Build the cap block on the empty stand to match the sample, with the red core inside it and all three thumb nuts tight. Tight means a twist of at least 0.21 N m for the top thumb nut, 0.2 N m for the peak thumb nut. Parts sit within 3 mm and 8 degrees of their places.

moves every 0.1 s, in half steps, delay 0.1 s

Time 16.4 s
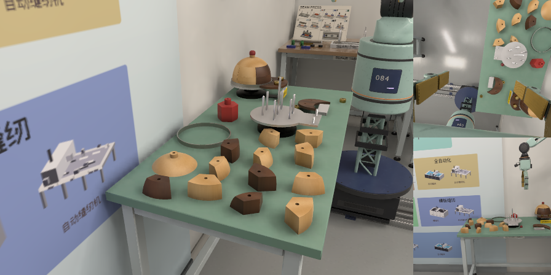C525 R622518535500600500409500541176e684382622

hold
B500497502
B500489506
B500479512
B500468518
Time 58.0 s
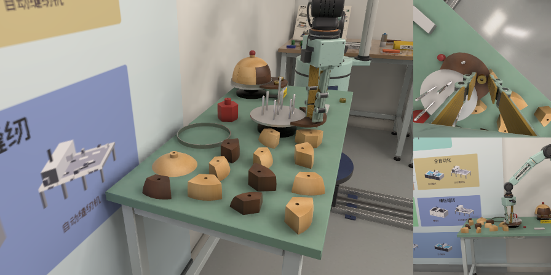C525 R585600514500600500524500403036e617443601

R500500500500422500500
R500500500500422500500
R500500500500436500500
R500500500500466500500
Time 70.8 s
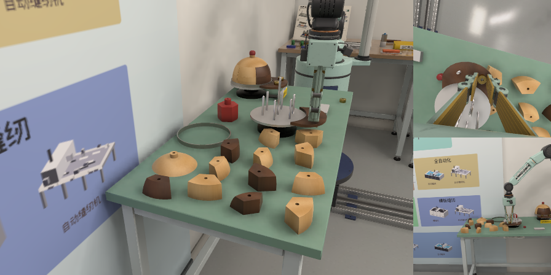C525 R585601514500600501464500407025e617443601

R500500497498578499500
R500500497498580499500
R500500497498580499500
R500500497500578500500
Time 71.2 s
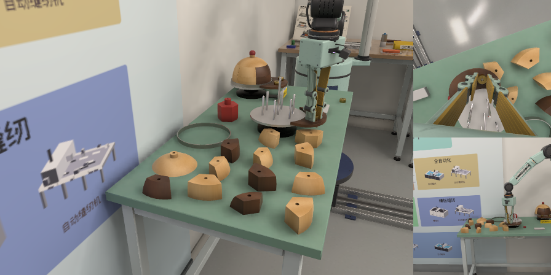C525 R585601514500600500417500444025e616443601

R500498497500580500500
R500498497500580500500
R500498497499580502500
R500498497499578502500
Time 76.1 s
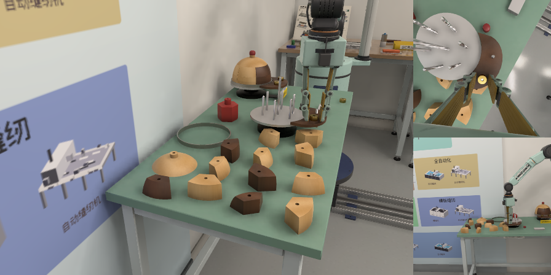C525 R585601514500600500599500489036e616443600

R497500500500448500500
R500500500500430500500
R502500501500422500500
R500500500500422500500
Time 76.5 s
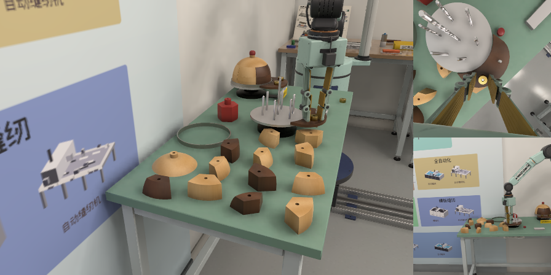C525 R585601514500600500597500526036e616443601

R500500500500422500500
R500500500500422500500
R500500500500422500500
R500500500500422500500
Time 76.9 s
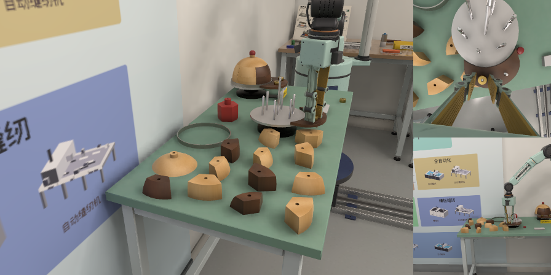C525 R585601514500600500564500577036e617443601

R500500500500424500500
R500500500500422500500
R500500500500422500500
R500500500500422500500
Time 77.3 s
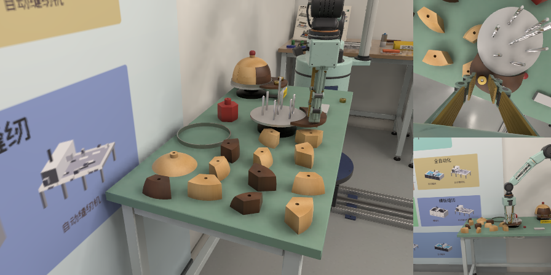C525 R585601514500600500509500600036e617443601

R498500499500424500500
R498500499500424500500
R500500500500422500500
R500500500500422500500
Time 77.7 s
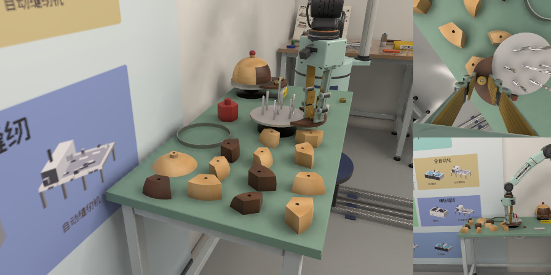C525 R585601514500600500451500587036e616443601

R500500500500422500500
R500500500500422500500
R501500498500422500500
R500500500500424500500
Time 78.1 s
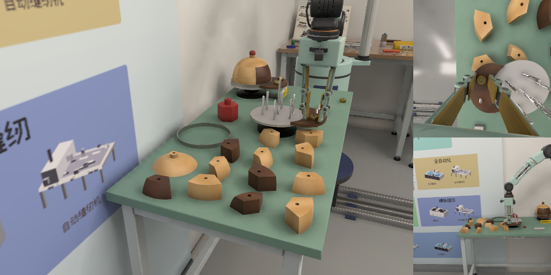C525 R585601514500600500410500543036e616443601

R500500500500422500500
R500500500500422500500
R500500500502422501500
R500500500502422501500
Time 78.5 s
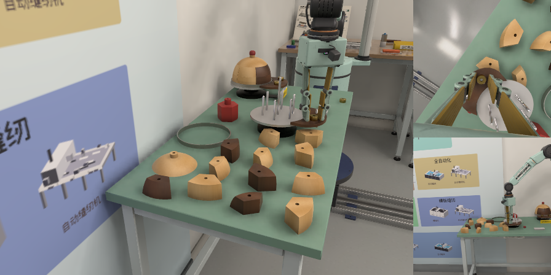C525 R585601514500600500401500484036e616443601

R500500500500422500500
R500500500500424500500
R502498501500422500500
R500500500500422500500
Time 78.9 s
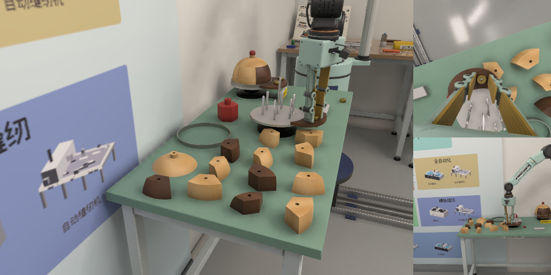C525 R585601514500600500428500431036e616443601

R500500500500422500500
R500500500500422500500
R500500500500424500500
R500500500500424500500
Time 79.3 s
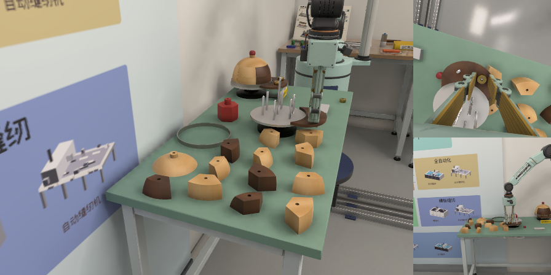C525 R585601514500600500481500402036e617443601

R500500500500422500500
R500500500500422500500
R500500500500422500500
R500500500500422500500
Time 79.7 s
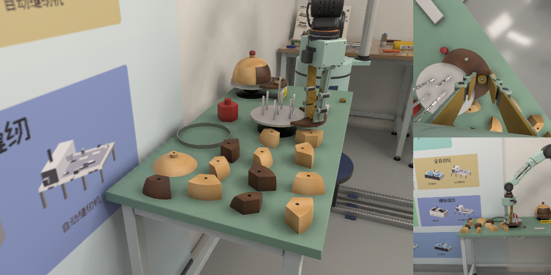C525 R585601514500600500540500408036e617443601

R500500500500422500500
R500500500500438500500
R500500500500470500500
R500500500
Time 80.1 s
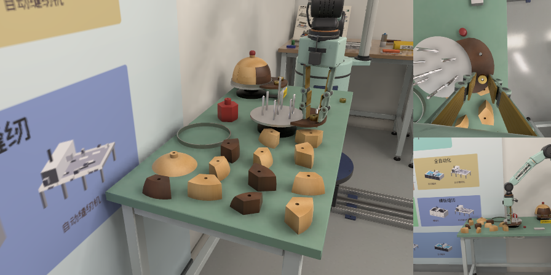C525 R585601514500600500583500444036e617443601

hold
R500500500500502500463
R500500500
hold
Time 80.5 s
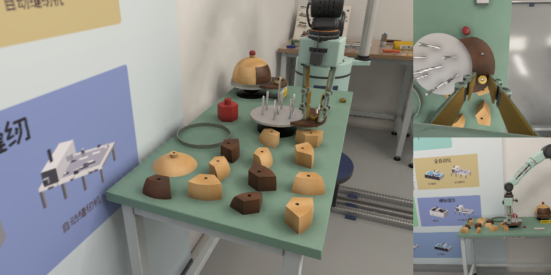C525 R585601514500600500584500446032e617443601

hold
hold
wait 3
R499500502500534500500
R499500502500568500500
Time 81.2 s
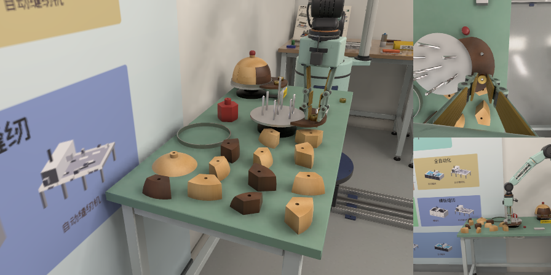C525 R585601514500600500584500446025e617443601

R499500502500580500500
R499500502500580500500
R499500502500580500500
R497500500500582500500
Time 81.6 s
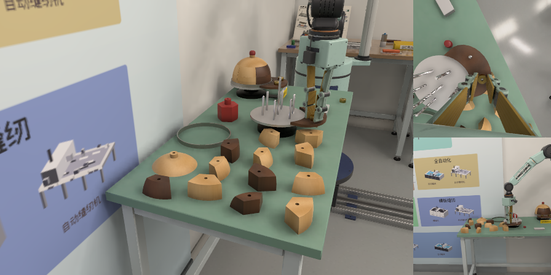C525 R585601514500600500543500410025e617443601

R498500499500582500500
R498500499500580500500
R498500499500580500500
R498500499500580500500
